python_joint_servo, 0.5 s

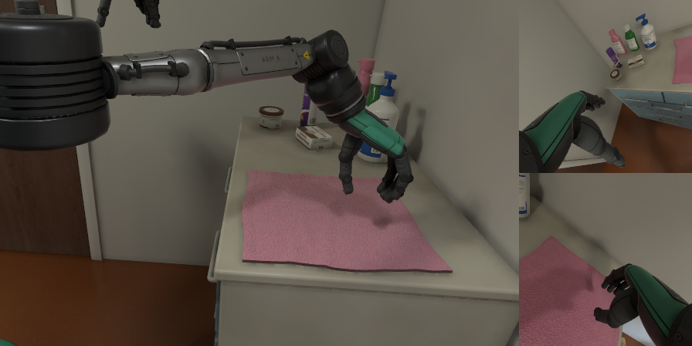R joints 105 66 -94 68 62 -65 53, 634 -555 233, 2 -1 -100, 72 -70 2, 39, tips 15 20 125, 21 74 125, 4 74 125, -12 75 122, -27 77 109. L joints 122 17 -78 94 75 -97 74, 513 -40 425, 0 0 -100, -100 0 0, 96, tips 15 12 123, 21 -106 124, 4 -106 125, -13 -107 122, -28 -104 102. Torso joints 183. Camera 125 -802 494, 66 62 -43, 71 -70 8
right.servo_j([1.839, 1.143, -1.633, 1.185, 1.083, -1.132, 0.932])
right.gripper.move(0.039)
right.move_thumb(0.015, 0.020, 0.125)
right.move_index(0.021, 0.074, 0.125)
right.move_middle(0.004, 0.074, 0.125)
right.move_ring(-0.012, 0.075, 0.122)
right.move_little(-0.027, 0.077, 0.109)
left.servo_j([2.135, 0.303, -1.369, 1.634, 1.305, -1.699, 1.287])
left.gripper.move(0.096)
left.move_thumb(0.015, 0.012, 0.123)
left.move_index(0.021, -0.106, 0.124)
left.move_middle(0.004, -0.106, 0.125)
left.move_ring(-0.013, -0.107, 0.122)
left.move_little(-0.028, -0.104, 0.102)
torso.move(0.183)

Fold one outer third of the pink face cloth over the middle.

right.servo_j([1.819, 1.000, -1.619, 0.801, 1.216, -1.052, 0.673])
right.gripper.move(0.040)
right.move_thumb(0.015, 0.020, 0.124)
right.move_index(0.021, 0.074, 0.126)
right.move_ring(-0.013, 0.075, 0.122)
left.servo_j([2.129, 0.303, -1.373, 1.635, 1.303, -1.695, 1.288])
torso.move(0.185)
